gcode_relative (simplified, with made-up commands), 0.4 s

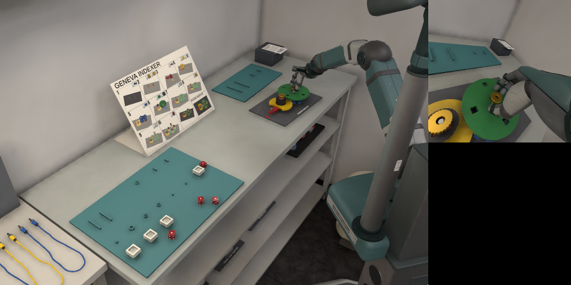R 790 43 67, 15 26 -95, 94 -32 7, 34, tips 15 22 124, 26 71 125, 6 72 125. Base. Camera -690 740 960, 78 -17 -60, -22 -98 -1

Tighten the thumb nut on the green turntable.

G91 G1 X-0.3 Y-0.1 Z0.6 A-0.2 B0.0 C0.0 S36.7
M100 (thumb) -0.3 2.2 1.0
M100 (index) -1.0 -0.8 0.4
M100 (middle) 0.5 -1.1 0.0
